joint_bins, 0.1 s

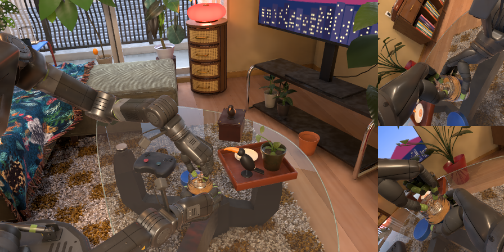R joints 44 11 -45 78 25 -9 71, 614 86 59, 16 93 -34, 98 -17 0, 69, tips 15 6 125, 21 90 126, 4 90 126, -12 90 122, -27 86 110. L joints 62 27 -47 102 33 -70 2, 614 86 109, 12 12 -98, -72 70 0, 10, tips 15 -29 124, 15 -64 125, 6 -43 74, -10 -40 66, -21 -39 59. Torso joints 30. Camera 541 -584 680, 7 86 -51, 99 -12 -6

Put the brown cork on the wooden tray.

128 128 128 128 128 128 128 143 128 128 128 128 128 128 128 128 128 128 128 128 128 128 128 128 128 128 127 128 128 128 17 128 121 128 129 134 128 128 128 128 128 128 128 128 128 128 128
